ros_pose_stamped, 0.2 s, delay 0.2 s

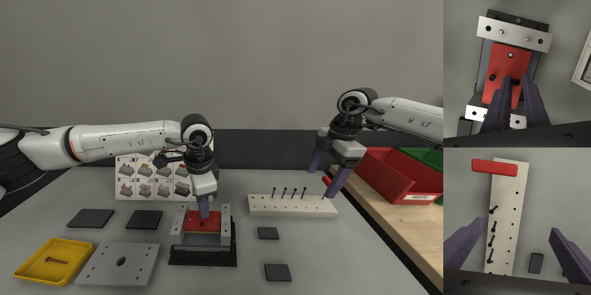R 521 -332 179, 0 0 -100, -100 4 0, 102. L 442 50 139, 0 0 -100, 94 34 0, 17. Base. Camera 160 -1 526, 86 -1 -51, -1 -100 0
right_pose: {position: {x: 0.5206, y: -0.3315, z: 0.1789}, orientation: {x: 0.693, y: -0.721, z: 0.001, w: 0.000}}
right_gripper: {position: 0.1021}
left_pose: {position: {x: 0.4416, y: 0.0504, z: 0.1388}, orientation: {x: -0.575, y: -0.818, z: -0.002, w: 0.001}}
left_gripper: {position: 0.0169}
base: {forward: 0.0000, left: 0.0000, turn_left: 0.000}

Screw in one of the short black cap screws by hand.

right_pose: {position: {x: 0.5206, y: -0.3315, z: 0.1787}, orientation: {x: 0.694, y: -0.720, z: 0.001, w: 0.000}}
left_gripper: {position: 0.0000}
